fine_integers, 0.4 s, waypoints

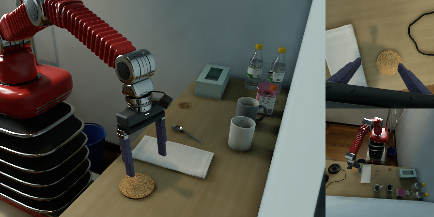R 785 -234 71, 14 -4 -99, -29 -96 0, 114. Camera 1097 -804 602, -37 79 -49, 90 44 2
78493,-23391,7077,30769,-4641,2281,11368

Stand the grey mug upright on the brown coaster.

81378,-8918,9721,30332,-1697,6948,10368
